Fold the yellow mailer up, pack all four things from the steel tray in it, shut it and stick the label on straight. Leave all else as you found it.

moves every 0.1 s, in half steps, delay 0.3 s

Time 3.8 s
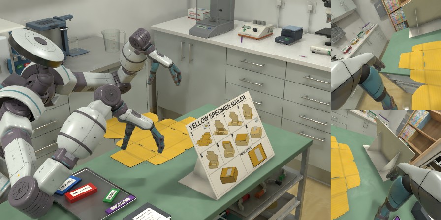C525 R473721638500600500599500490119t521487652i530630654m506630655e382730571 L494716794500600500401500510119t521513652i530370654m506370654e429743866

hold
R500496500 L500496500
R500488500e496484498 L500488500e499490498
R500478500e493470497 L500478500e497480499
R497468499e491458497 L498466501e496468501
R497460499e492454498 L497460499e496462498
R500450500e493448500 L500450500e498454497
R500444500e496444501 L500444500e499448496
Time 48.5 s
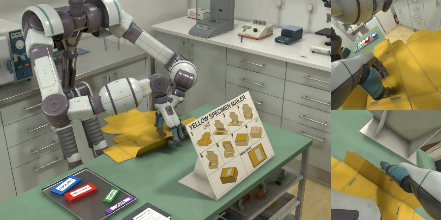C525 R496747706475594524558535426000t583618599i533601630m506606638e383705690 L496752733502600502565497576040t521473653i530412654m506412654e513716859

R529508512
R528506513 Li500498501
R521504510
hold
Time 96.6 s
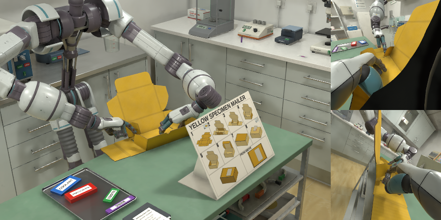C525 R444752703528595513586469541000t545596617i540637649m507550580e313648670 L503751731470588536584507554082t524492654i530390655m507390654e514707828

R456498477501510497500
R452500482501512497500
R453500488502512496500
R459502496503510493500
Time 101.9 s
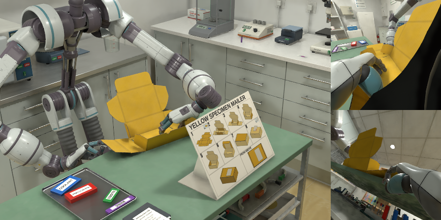C525 R426769699594532487532405496000t545596617i540635650m507550580e287699696 L503751731470588536584507554082t524493654i530390655m507390654e514708828

R517462501502486511500
R519466499501484512500i500503499
R522466500499484513500
R523468502500484514500e506462479
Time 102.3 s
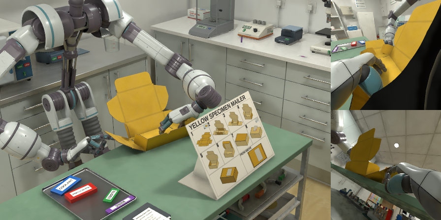C525 R429762699592539495539408499000t545596617i540635650m507550580e285691693 L503751731470588536584507554082t524493654i530390655m507390654e514708828

R526470502500482514500
R527472501500482514500
R526476502499484513500
R528480503501484512500
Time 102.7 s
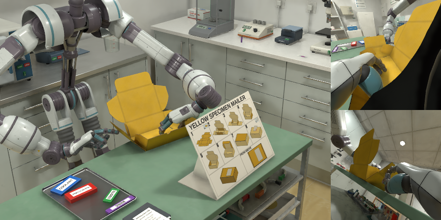C525 R433756700588548505547412504000t545596617i540636650m507550580e286683689 L503751731470588536584507554082t524493654i530390655m507390654e514708828

R529482504499486513500
R531484503499486513500
R531486503498486511500
R531488503498486511500i501501499
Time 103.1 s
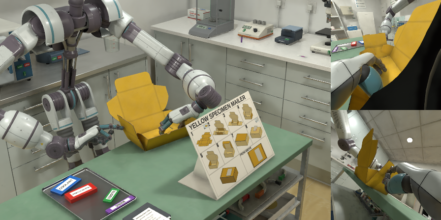C525 R438751701582555514554416510000t545596617i540637650m507550580e289680686 L503751731470588536584507554082t524493654i530390655m507390654e514708828

R527490504498486511500
R521492503498488508500
R514496500498492508500
R507498500499496506500i500501500
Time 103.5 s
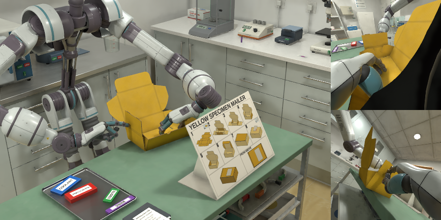C525 R443749702576561521559421517000t545596617i540637649m507550580e293678683 L503751731470588536584507554082t524493654i530390655m507390654e514708828

Ri499500500
hold
hold
Ri500500501
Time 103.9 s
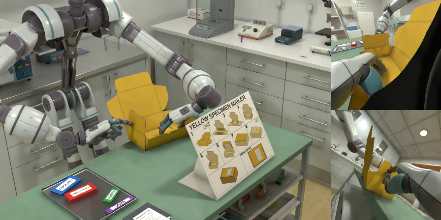C525 R445748703573564524561424521000t545596617i541637649m507550580e295676681 L503751731470588536584507554082t524493654i530390655m507390654e514708828

R504500499
R506496498498498504500
R509488499497496509500
R512480497496494512500i500502499
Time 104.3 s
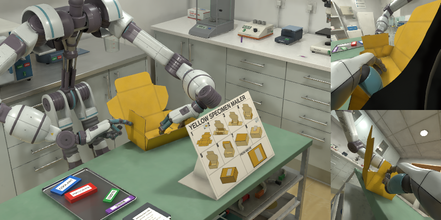C525 R445748703573564524561424521000t545596617i540636650m507550580e295676681 L503751731470588536584507554082t524493654i530390655m507390654e514708828

R514476496496492515500
R516478494496492515500
R518482495496494515500i500502499
R524490501494494516500
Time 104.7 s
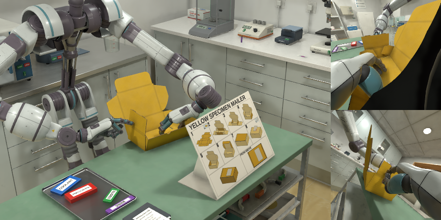C525 R446745702568569525564427524000t545596617i540636650m507550580e297672679 L503751731470588536584507554082t524493654i530390655m507390654e514708828

R530496502493492514500i500501499
R535500506493492514500i500500499
R536502507493492514500
R533502507494494513500i499500500
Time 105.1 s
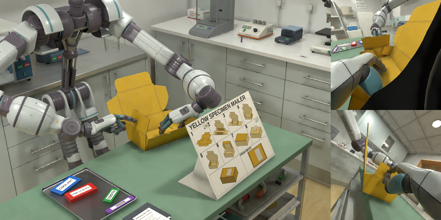C525 R450742702560576525570435530000t545596617i540637650m507550580e302666676 L502751731470588536584507554082t524493654i530390655m507390654e514708828

R525504505496496512500i499499500
R514504503i499499501
R504502499i499498501
R492496491501500497500i499500501
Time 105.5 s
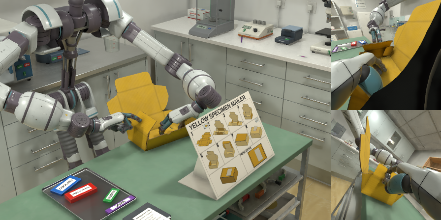C525 R455742703552581525573442536000t545596617i541637649m507550580e311661672 L503751731470588536584507554082t524493654i530390655m507390654e514708828

R479492483504498492500
R465488473507498488500
R460490469507498488500
R459498467507498488500i500499500
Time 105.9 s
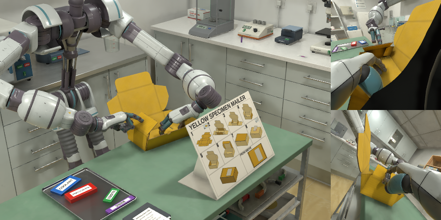C525 R455741703552581526573442537000t545596617i540637649m507550580e309661672 L503751731470588536584507554082t524493654i530390655m507390654e514708828

R463508469505498489500
R463514469505498489500
R463516467504498492500
R463514469504498492500
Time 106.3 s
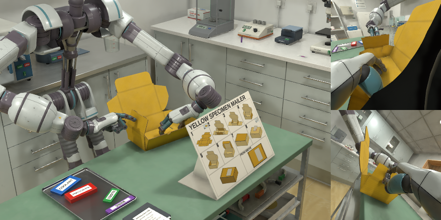C525 R447739697558575531567434535000t545596617i539636650m507550580e302663675 L503751731470588536584507554082t524493654i530390655m507390654e514708828

R462510472504500492500i501500500
R462496475504500492500
R460482476506500494500e474482508
R460464476504500495500
